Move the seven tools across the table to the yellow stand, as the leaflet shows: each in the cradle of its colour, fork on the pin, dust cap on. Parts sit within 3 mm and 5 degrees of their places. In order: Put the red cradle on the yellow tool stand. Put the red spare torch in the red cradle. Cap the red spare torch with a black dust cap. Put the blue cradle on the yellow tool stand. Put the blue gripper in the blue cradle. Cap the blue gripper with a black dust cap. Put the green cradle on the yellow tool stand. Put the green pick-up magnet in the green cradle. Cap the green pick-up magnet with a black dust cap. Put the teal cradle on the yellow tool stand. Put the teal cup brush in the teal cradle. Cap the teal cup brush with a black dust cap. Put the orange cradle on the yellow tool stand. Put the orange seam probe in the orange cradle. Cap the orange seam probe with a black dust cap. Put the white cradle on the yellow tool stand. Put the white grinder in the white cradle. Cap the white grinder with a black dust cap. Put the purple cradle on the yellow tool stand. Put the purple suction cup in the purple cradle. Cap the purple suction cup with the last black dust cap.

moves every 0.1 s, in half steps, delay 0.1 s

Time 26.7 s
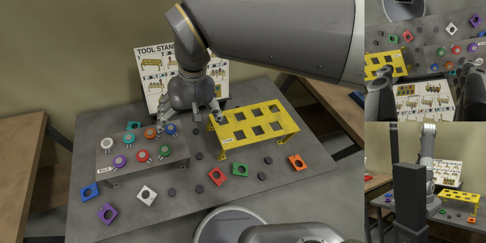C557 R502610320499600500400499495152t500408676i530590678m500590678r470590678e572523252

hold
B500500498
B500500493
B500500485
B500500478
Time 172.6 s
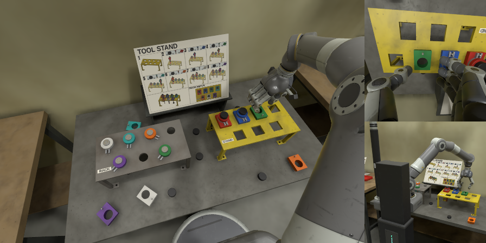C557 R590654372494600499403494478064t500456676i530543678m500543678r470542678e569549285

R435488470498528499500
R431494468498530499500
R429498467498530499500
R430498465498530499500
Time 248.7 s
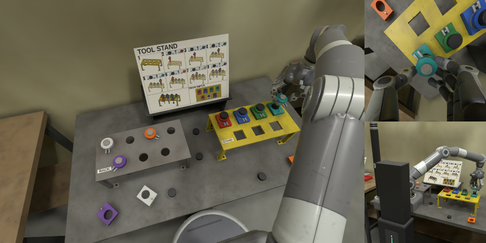C557 R617654382496600500410497544042t500469676i530530678m500534678r470519675e571565298

R498498499
R498500499
R496504498
R496506498e491502505
R498508499
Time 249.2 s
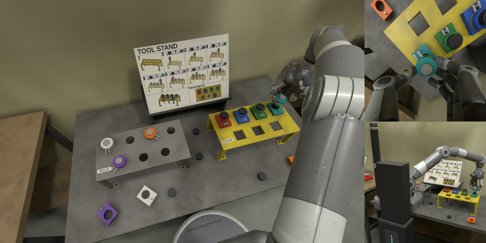C557 R616655382496600500410497544042t500469676i530530678m500534678r470519675e571565298

R500508500
R501508498
R501506498
R500506500
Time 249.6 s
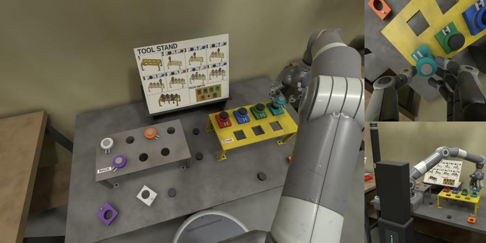C557 R616658382496600499410497544042t500469676i530530678m500534678r470519675e570566299

R500508500
R500508500
R498508499
R498508499
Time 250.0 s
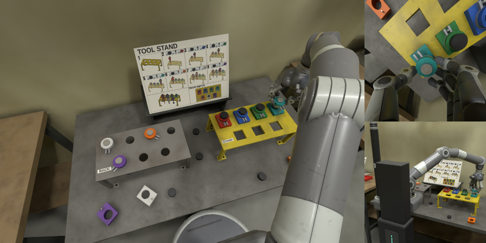C557 R616660382496600499410497544042t500469676i530530678m500534678r470519675e570567300

R500508500
R500506500
R498506499
R498506499
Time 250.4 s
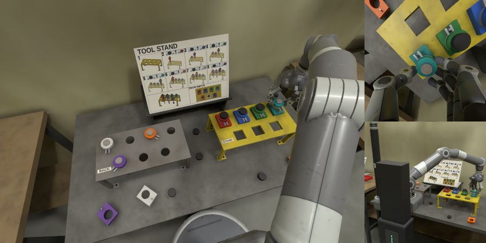C557 R616662382496600499410497544042t500469676i530530678m500534678r470519675e570568300

R500508500
R500508500
R498506499
R499502497
